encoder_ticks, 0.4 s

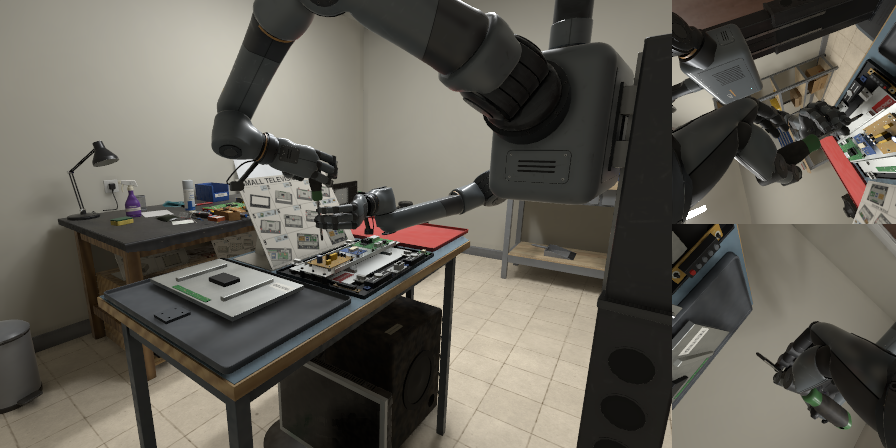R joints 39 25 -64 82 -34 34 -14, 499 200 182, 56 83 -5, -83 56 -3, 0, tips 17 37 124, 24 52 125, 6 54 124, -13 53 121. L joints 121 77 -144 90 -164 -83 161, 494 225 290, 40 -83 -38, 91 41 6, 58, tips 17 -9 124, 27 -83 124, 6 -84 125, -16 -84 121. Torso joints 740. Base. Camera -131 809 370, 67 -71 -22, -73 -69 -1
2491,2329,1321,2983,1663,2431,1892,0,17,37,124,24,52,125,6,54,124,-13,53,121,3426,2930,405,3078,186,1102,3880,58,17,-9,124,27,-83,124,6,-84,125,-16,-84,121,740,0,0,2048

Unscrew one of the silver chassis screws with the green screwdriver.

2491,2329,1321,2984,1663,2430,1892,0,19,50,120,23,44,122,6,52,123,-13,51,120,3290,2904,481,3014,278,1037,3786,88,17,6,124,28,-99,125,6,-99,124,-17,-98,121,740,0,0,2048
